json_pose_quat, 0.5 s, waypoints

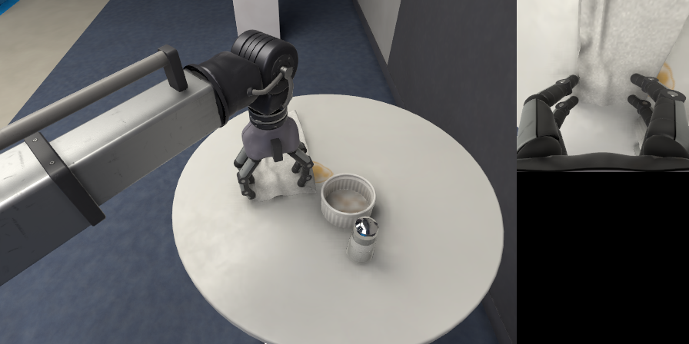R 604 554 15, -1 0 -100, 97 24 -1, 74, tips 18 -42 147, 18 48 146, -18 48 146, -18 -48 146. Camera 629 147 492, -9 67 -74, 99 2 -10
{"arm": {"position": [0.604, 0.554, 0.015], "rotation": [0.001, -0.615, -0.789, 0.003], "gripper": 0.074, "thumb": [0.018, -0.042, 0.147], "index": [0.018, 0.048, 0.146], "middle": [-0.018, 0.048, 0.146], "ring": [-0.018, -0.048, 0.146]}}

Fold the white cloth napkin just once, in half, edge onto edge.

{"arm": {"position": [0.590, 0.551, 0.015], "rotation": [0.003, -0.615, -0.789, 0.004], "gripper": 0.086, "thumb": [0.018, -0.051, 0.147], "index": [0.018, 0.052, 0.147], "middle": [-0.018, 0.052, 0.147], "ring": [-0.018, -0.052, 0.147]}}
